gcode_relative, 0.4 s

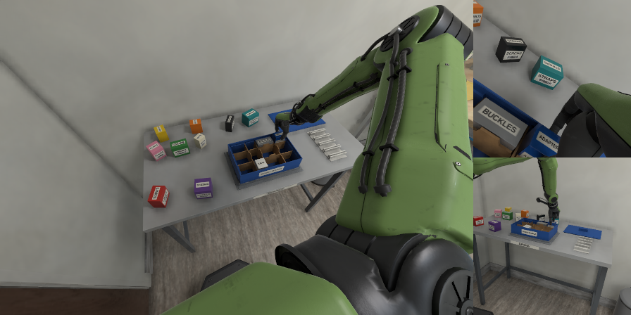R 539 -443 91, -1 1 -100, 99 -12 -2, 18, tips 14 24 124, 15 69 126, 7 44 67, -10 42 59. Base. Head -25 52. Camera 118 -32 631, 56 -26 -79, -42 -91 0

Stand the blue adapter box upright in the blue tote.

G91 G1 X-0.3 Y-0.2 Z-1.3 A0.0 B0.0 C0.0 S2.7
